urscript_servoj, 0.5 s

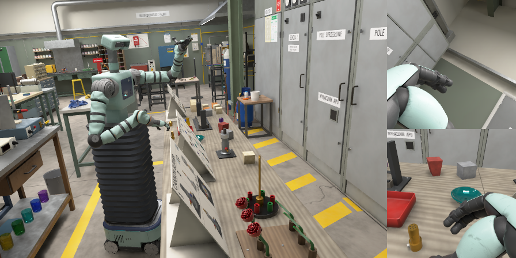R joints -6 31 -22 136 48 -69 74, 330 -102 101, 2 67 -74, 100 -3 0, 40, tips 13 13 104, 20 65 105, 5 65 105. L joints 70 48 -19 102 -94 35 -116, 476 47 641, -18 -98 9, -93 15 -33, 81, tips 13 10 103, 20 -89 104, 5 -89 105. Torso joints 341. Base. Camera 821 -1763 629, -17 94 -30, 99 15 -8
servoj([-0.1038, 0.5432, -0.3861, 2.3749, 0.8339, -1.2095, 1.2876]) # right
rq_move(129) # right
set_thumb([0.013, 0.013, 0.104]) # right
set_index([0.020, 0.065, 0.105]) # right
set_middle([0.005, 0.065, 0.105]) # right
servoj([1.2167, 0.8352, -0.3343, 1.7735, -1.6468, 0.6035, -2.0264]) # left
rq_move(0) # left
set_thumb([0.013, 0.010, 0.103]) # left
set_index([0.020, -0.089, 0.104]) # left
set_middle([0.005, -0.089, 0.105]) # left
set_torso([0.341])
set_base([0.000, 0.000, 0.0000])

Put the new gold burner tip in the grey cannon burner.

servoj([-0.2802, 0.2110, -0.4595, 2.3602, 0.3168, -1.1279, 1.4491]) # right
rq_move(128) # right
set_index([0.020, 0.065, 0.106]) # right
